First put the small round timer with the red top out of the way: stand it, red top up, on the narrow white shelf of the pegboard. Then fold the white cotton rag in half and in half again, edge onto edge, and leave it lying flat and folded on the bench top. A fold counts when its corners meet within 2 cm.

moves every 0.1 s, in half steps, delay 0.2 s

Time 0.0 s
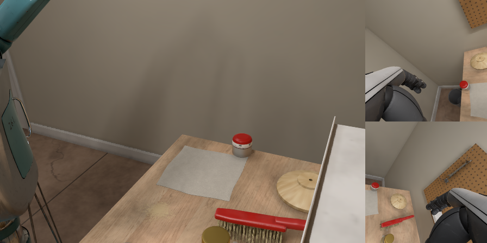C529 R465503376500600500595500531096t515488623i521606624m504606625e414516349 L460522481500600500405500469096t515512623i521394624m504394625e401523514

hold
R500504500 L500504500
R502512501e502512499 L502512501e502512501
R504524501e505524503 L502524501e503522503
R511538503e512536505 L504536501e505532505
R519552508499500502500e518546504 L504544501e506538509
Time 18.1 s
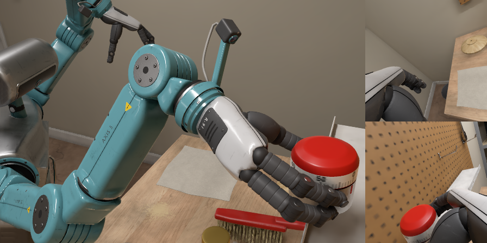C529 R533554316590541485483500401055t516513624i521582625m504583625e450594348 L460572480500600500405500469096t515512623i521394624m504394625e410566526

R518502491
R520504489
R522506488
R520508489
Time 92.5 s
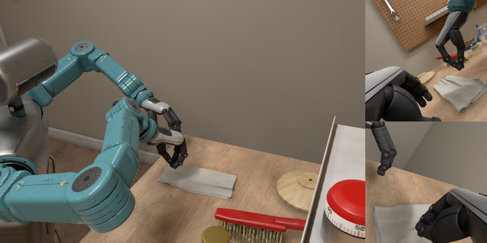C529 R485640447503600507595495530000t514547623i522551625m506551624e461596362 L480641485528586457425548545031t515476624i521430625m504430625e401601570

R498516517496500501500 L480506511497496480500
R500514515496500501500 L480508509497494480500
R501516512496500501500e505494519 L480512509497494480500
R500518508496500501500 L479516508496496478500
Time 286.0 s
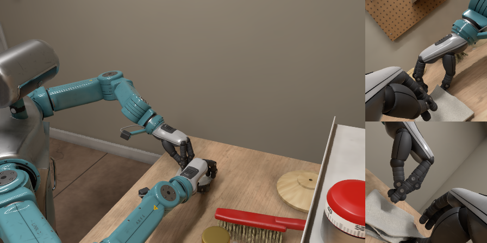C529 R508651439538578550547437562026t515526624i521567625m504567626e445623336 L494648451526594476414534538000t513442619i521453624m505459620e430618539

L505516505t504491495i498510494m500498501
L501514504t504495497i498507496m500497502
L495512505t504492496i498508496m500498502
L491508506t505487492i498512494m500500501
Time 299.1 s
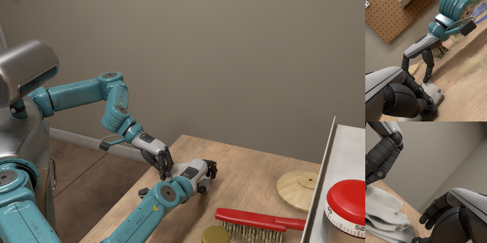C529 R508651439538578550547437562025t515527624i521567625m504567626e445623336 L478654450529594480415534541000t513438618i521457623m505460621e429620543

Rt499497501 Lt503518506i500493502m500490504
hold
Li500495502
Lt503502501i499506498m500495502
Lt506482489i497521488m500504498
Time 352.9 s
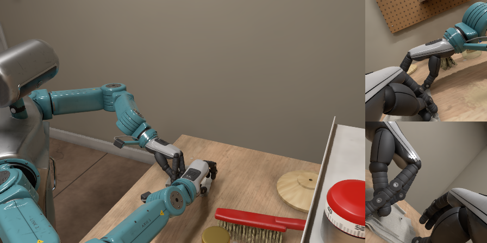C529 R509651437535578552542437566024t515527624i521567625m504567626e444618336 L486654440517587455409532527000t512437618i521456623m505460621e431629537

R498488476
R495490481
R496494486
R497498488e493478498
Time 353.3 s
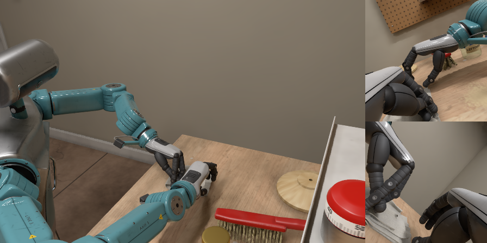C529 R508649432535578552542437565024t515527624i521567625m504567626e442614334 L486654440517587455409532527000t512437618i521456623m505460621e431629537

R497498490e493490496 Le500502500
R497500490
hold
R500498500 L500506500501500502500
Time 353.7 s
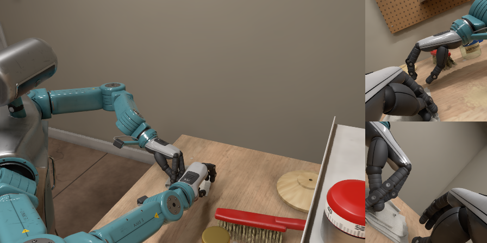C529 R507648430535578552542437566024t515527624i521567625m504567626e440609334 L486654440518587455409532527000t512437618i521456623m505460621e430628537

L500504500
hold
hold
hold
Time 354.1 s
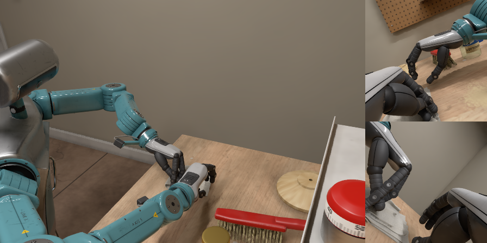C529 R507648430535578552542437566024t515527624i521567625m504567626e439609333 L486654440517588455409531527000t512437618i521456623m505460620e431629537

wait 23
L500500500
L500494500
L500486500
L498476501
L499470504
L503472512507504502500
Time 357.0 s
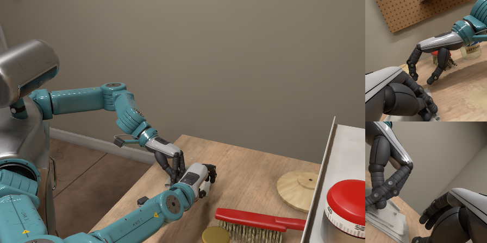C529 R508648430535578552542437566024t515527624i521567625m504567626e439609333 L486652440517588455409531527000t512437618i521456623m505460621e431628537

L508476516512506505500
L514478521514506507500t503517507i500496502m500491504
L519482526515506509500t503520507i500494502m500490504
L527484532515506509500
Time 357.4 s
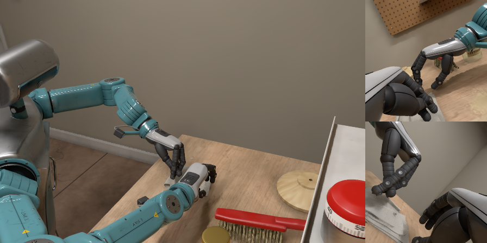C529 R508648430535578552542437566024t515527624i521567625m504567626e439609333 L487647442514590458409528530000t512437618i521456623m505460621e431622538

L532488535514506507500
L530492536514506505500i499499500
L528494534514506505500t502514506i499501499e501478496
L528496534512504505500m499491504
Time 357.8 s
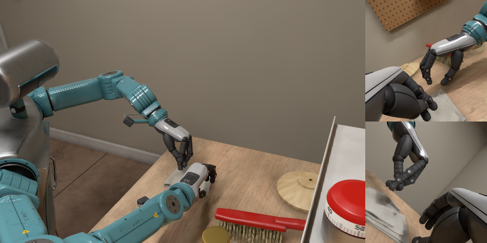C529 R508648430535578552542437566024t515527624i521567625m504567626e439609333 L492644449507594468409520537000t514439617i522451625m505459620e431616537

L529496534512504505500
L531500531509504504500t502513505i499502499m499492504
L528500528507502502500t502511505i499503499
L521502524507502502500t503510504i499504498m500493504
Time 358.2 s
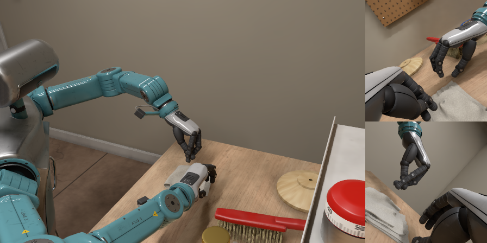C529 R508648430535578552542437566024t515527624i521567625m504567626e439609333 L498643457503597476410513541000t513439617i522451625m505459620e431613536

L515502517505502503500t503507504i499505498
Lm500494504
Lt503504503i498506497
Lt502507504i498504498
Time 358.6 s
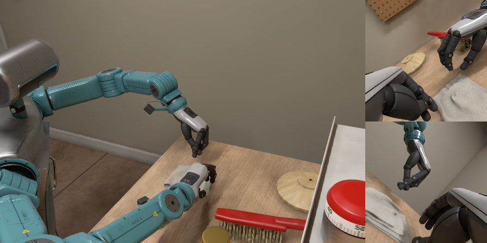C529 R508648430535578552542437566024t515527624i521567625m504567626e439609333 L502643462500598481411509544000t514439617i522453625m505460620e432613534

Lt502510505i499502499m499492504
Lt502512505i499502499
Li499501499
Lt503511505i499502499
Lt503508504i499504498m500493504
Lt503507504
Li499504498
Lt503506504i499505498
Lt503507504i499504498
Lt502508504i499503498
Lt502510505i499502499m499492504
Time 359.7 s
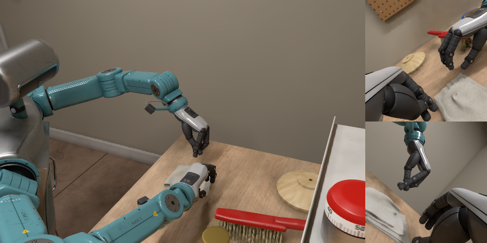C529 R508648430535578552542437566024t515527624i521567625m504567626e439609333 L502643462500598481410508544000t513439617i521452625m505460620e432613534

hold
hold
Lt503511505
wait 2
Lt503509505i499503499
Lt503509504i499504498m500493504
Lt503508504
Lt504501501i499508496m500496503
Lt504493496i498512493m500498501
Li498511494
Lt504495497i498509495
Lt504491494i498511494m500500501
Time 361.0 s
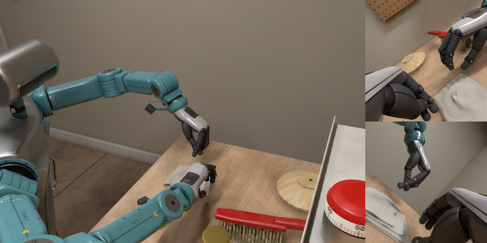C529 R508648430535578552542437566024t515527624i521567625m504567626e439609333 L502643462500598481410508544000t514438616i521457622m505459620e432613534

Lm500501500
hold
Lt505493496i499509495m500499501
Lt505494497
hold
Lt505493496i499509495
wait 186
Re499510498
hold
hold
Re499510498
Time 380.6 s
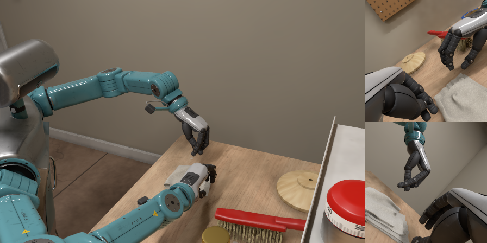C529 R508648430535578552542437566024t515527624i521567625m504567626e439609333 L502643462500598481410508544000t513438616i521458622m505459620e432613534

Re499510498
Re499510498
Re499510498
Re499512498
Re499512496
Re499512496
Re499514496
Re499514496
Rt500501500m500498500e499514496
R500500500498500501500t500505500i500497501m500494500e499508498
R501498502497500503500
R499496504493498506500i500496500e503492503
R499494502489498507500t500503499i500497499m500498499
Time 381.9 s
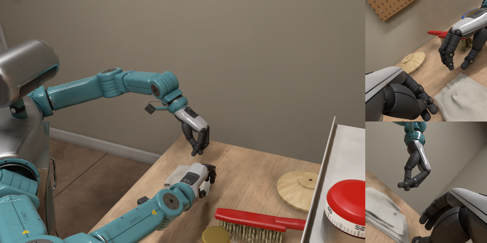C529 R507649430535578552542437566022t515529624i521566625m504565626e439610333 L502643462500598481411509544000t513438616i521458622m505459620e432613534

R500498500484500510500t500501500i500498500m500500499
R502488499480502511500i500499500
R502494499476504512500m500501500
R508498500476504512500
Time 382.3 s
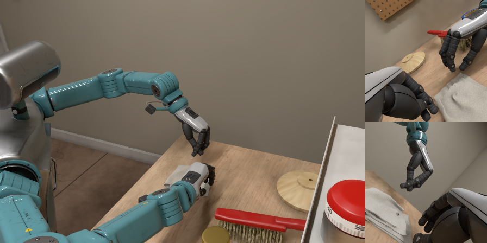C529 R507649431531580551542441569013t515533624i521562625m504561625e440608334 L503643462500598481410508544000t513438616i521458622m505459620e432614534

R507500502482502511500
R499500504484500510500 L500500500
R502498506484498510500
R502500508486498510500
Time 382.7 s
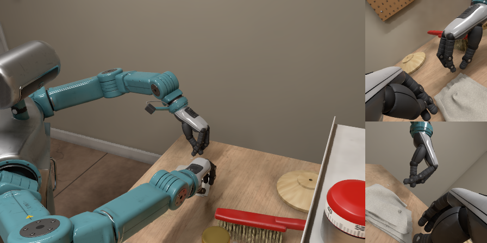C529 R507648431524589538547455576014t515533624i521562625m504561625e443602338 L503643462500598481410508544000t513438616i521458622m505459620e432613534

R502502506486498510500
R500498506486498508500
R500502508486498508500
R500506508486498508500
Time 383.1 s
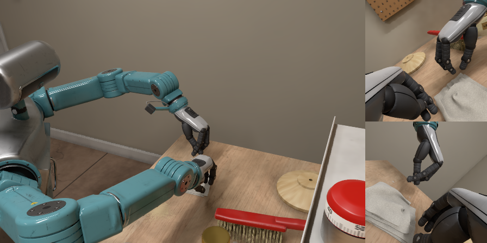C529 R507649432517594528549467581014t515533624i521562625m504561625e445597342 L503643462500598481410508544000t513438616i521458622m505459620e432613534

R500508508486498508500
R500506506487498507500
R500506506489498507500
R501506504493500504500
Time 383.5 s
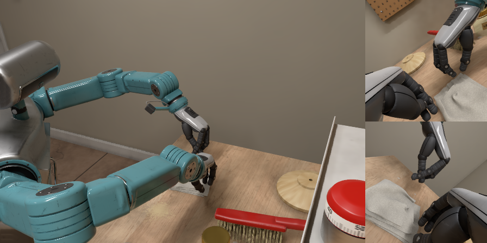C529 R507650433511598518549479584014t515533624i521562625m504561625e448592348 L503643462500598481410508544000t513438616i521458622m505459620e432613534

R501504502494500502500
R500502500498500501500
hold
hold
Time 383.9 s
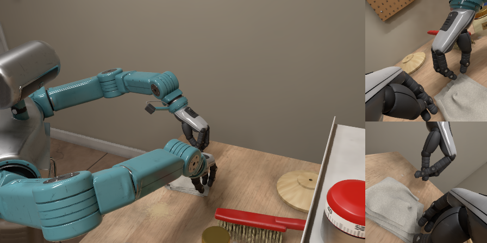C529 R507651434507599512549486586014t515533624i521562625m504561625e450590351 L502643462500598481410508544000t513438616i521458622m505459620e432613534

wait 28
R499506502
R499510502
R498512501
R496510501
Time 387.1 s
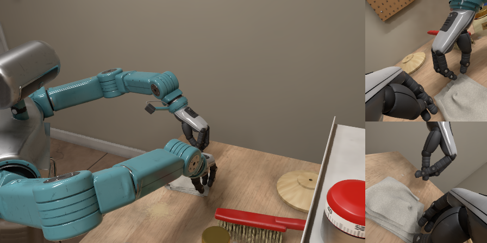C529 R507651434507599512549486586014t515533624i521562625m504561625e450590351 L502643462500598481410508544000t513438616i521458622m505459620e432613534

R498506501
R500504500
hold
hold
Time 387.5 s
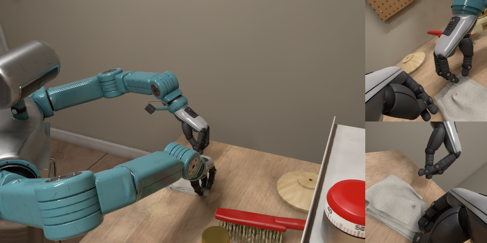C529 R506653434507599512549486586014t515533624i521562625m504561625e451591351 L502643462500598481410508544000t513438616i521458622m505459620e432613534

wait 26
Rt500501500i500499500
Rt500505500i500495500m500496500
R500498500
Rt500505500i500495500m500496500
Rt500504500i500495500m500496500
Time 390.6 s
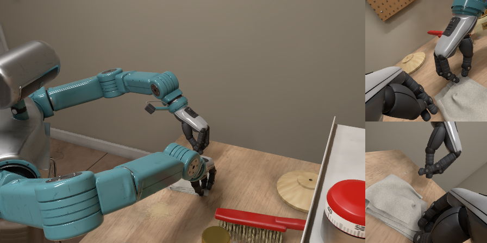C529 R506654434507599512549486586009t515535624i521559625m504560625e451591351 L502643462500598481410508544000t513438616i521458622m505459620e432613534

Rt500504500i500495500m500496500
Rt500504500i500494500m500496500
Rt500505500i500494499m500496500
Rt500505500i500494498m500496500
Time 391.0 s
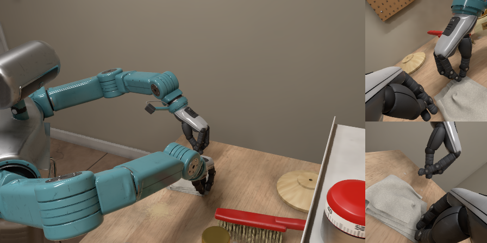C529 R506653434507599512549486586000t515540625i521553626m504555625e450591351 L502643462500598481410508544000t513438616i521458622m505459620e432613534

Rt500505499m500496500
Rt500506499i500496499m500495500
Rt500504499i499498500m499500500
Rt501508498i499495499m500499499
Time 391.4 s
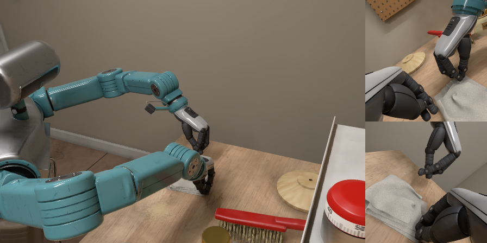C529 R506653434507599512549486586000t515542625i522551626m504550625e450591351 L502643462500598481410508544000t513438616i521458622m505459620e432613534

Ri499494498m500499499
hold
Rm500498499
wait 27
R499498498
R501494498
R503494495
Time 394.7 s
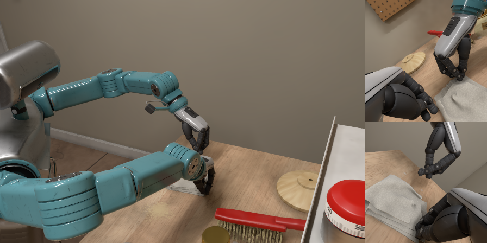C529 R506653434507599512549486586000t515543625i522551626m504550625e450591351 L502643462500598481410508544000t513438616i521458622m505459620e432613534

R505496495
R505500495e502512493
R505500495
R503500495
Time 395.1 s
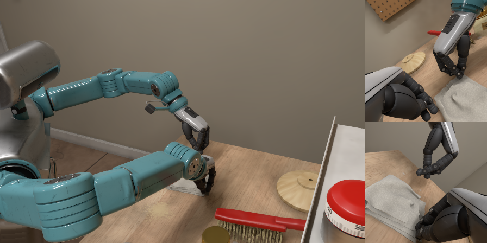C529 R507652433507599512549486586000t515543625i522551626m504550625e450591351 L502643462500598481410508544000t513438616i521458622m505459620e432613534

hold
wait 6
Rt501501499i500499500m500501500
hold
Rt501508497i499495498m500498499
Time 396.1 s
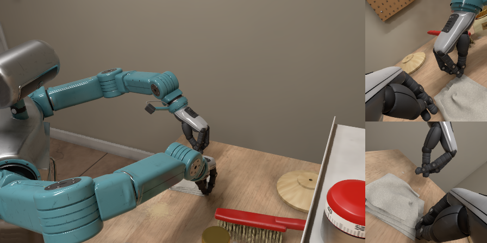C529 R507652432507599512549486586000t515543625i522551626m504550625e450593350 L502643462500598481410508544000t513438616i521458622m505459620e432613534

hold
hold
hold
hold
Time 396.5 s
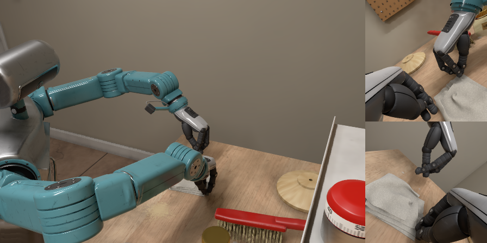C529 R507652432507599512549486586000t514542625i521549625m504550625e450593350 L502643462500598481410508544000t513438616i521458622m505459620e432613534

Rt501503499i500501500m500501500
hold
hold
Rt502505499i500500499m500499500
hold
hold
Rt501504499i500501500
Rt501503499
Rm501500500
hold
Rt502504499
Rt502505499
hold
hold
Rt501504499
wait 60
Rt502509497i500497499m500498499
Rt502510497
Ri500496499
hold
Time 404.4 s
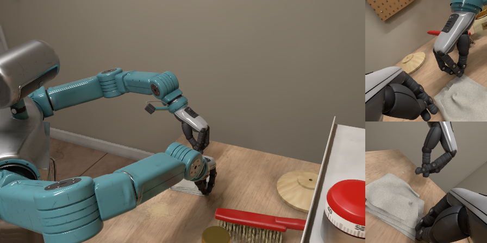C529 R507652432507599512549486586000t514542625i521549625m505550625e450593350 L502643462500598481410508544000t513438616i521458622m505459620e432613534

hold
hold
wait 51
R500496500t501507498i499496498m500499499e501506496 L497502495498498499500t504495497i499508496m500498501
R500490500t501501500i499501500m499504500 L491502490496498499500t504500500i499504498m500497502
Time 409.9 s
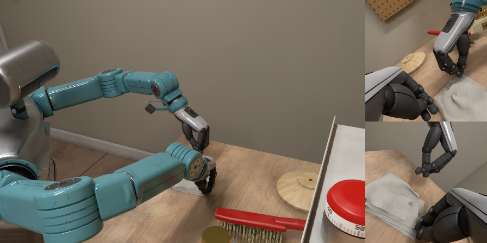C529 R507652432507599512549486586000t514543625i522550626m505550625e450593350 L502643462500598481410508544000t513438616i521458622m505459620e432613534

R500488500t501491500i500509500m500510500e500510494 L488502485493498498500t503503502i499503499m500496503
R500490500502498499500t501485500i500511499m500515501 L487502481489498497500t503504503i500502499m500495503
R501494502504498499500t501485499i500514500m500513500 L484502477487496497500t503506504i500501500
R500492506507498496500e500514492 L480500472487496497500t503509504i500500501m500494503
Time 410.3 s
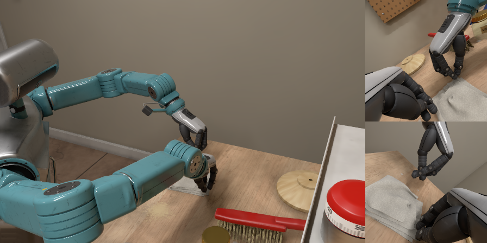C529 R507651432507599512549486586001t515539625i521554626m504557625e451594349 L501643459502597477410511542000t513438616i520456623m505459620e431614535

R499494511507496496500 L480502470487496497500t502511505i500499500m500493503
R503498512507496496500t500499500e503518497 L482502472485498498500t502512506i499500500m500493504
R502498514507496496500 L483502474485498498500t502511505i499501499e498510509
R499498513505498497500e503510497 L485502473485496498500t502510505m500494504
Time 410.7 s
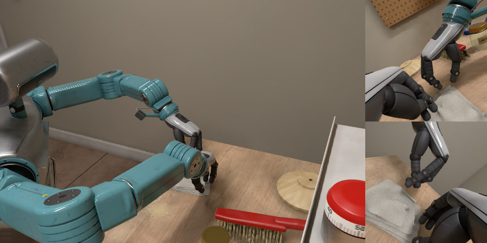C529 R507649434509598517547481586025t515527624i521566626m504567625e451597347 L497643453504594468409517538000t514438616i521455623m505459620e431616537

R495492512507498496500 L481496466486496495500t502512506i499500500m500493504
R496502509507496496500 L480506464487496497500t502511505i499500500m500494503
R501506510505496497500 L487512464485496498500
R498500507505496497500 L484510461485496498500t502512505i499500500m500493503
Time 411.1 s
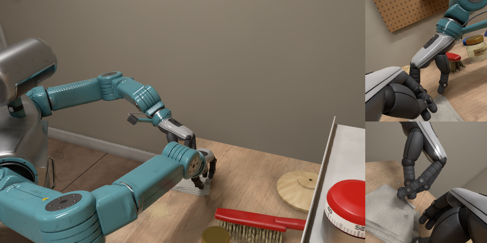C529 R507648437511597522544475586025t515527624i521566626m504567625e451599347 L493643446508590458409523534000t513438617i521455623m505459621e431618538

R495498505507496496500 L482510461486496495500t502511505
R499502504508496498500 L487518466487496497500t502510505i500501500m500494504
R499506504506496498500 L494524477489498499500
R497506503505496497500 L498524486
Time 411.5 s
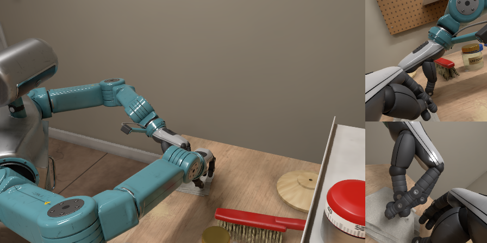C529 R507649438513595527541470586025t515527624i521566626m504567625e451601346 L490646438511585449408529528000t513438616i521455624m505459620e431623536

L498524492498500499500t502512506i499500500m500493504
R498502501504498499500 L501520496t502513506
R499502502 L502512499i499500500
L500504500
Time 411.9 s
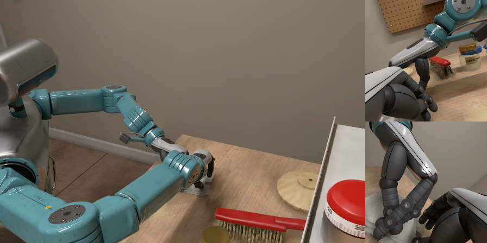C529 R506650439514594530539467586025t515527624i521566626m504567625e451603345 L489651435512583446408530526000t514438617i521454624m505459621e431629534

R500500500
hold
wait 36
L504502499
L508504498
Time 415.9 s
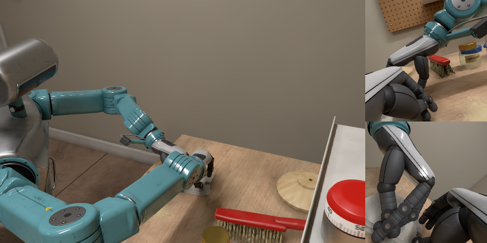C529 R506650439514594531538466586025t515527624i521566626m504567625e451604345 L489652435512583446408530526000t514439617i521453624m505459621e431630534

L506506498
L504508499
L502508499
L502506499
